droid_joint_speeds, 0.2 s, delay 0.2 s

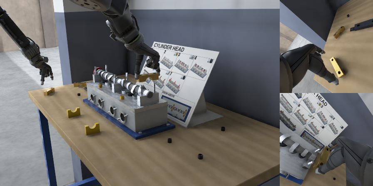R joints 74 51 -100 104 36 -58 77, 550 -208 210, 0 0 -100, 100 -6 0, 49, tips 12 -3 105, 12 79 105, 6 38 53, -9 35 47, -19 35 43. L joints 62 77 -120 98 10 -44 126, 370 495 71, 0 -1 -100, -70 -71 1, 61, tips 13 11 103, 13 -89 104, 6 -36 62, -8 -34 55, -18 -33 50. Torso joints 931. Base. Camera 39 -1006 442, 49 82 -30, 85 -52 -3

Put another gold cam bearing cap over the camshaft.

[0.00, 0.00, 0.00, 0.00, -0.01, 0.02, 0.00, 0.57, 0.000, 0.000, 0.000, 0.000, 0.000, 0.000, 0.000, 0.000, 0.000, 0.000, 0.000, 0.000, 0.000, 0.000, 0.000, 0.00, 0.00, 0.00, 0.00, 0.00, 0.00, 0.00, 0.25, 0.000, 0.000, 0.000, 0.000, 0.000, 0.000, 0.000, 0.000, 0.000, 0.000, 0.000, 0.000, 0.000, 0.000, 0.000, 0.000, 0.000, 0.000, 0.00]
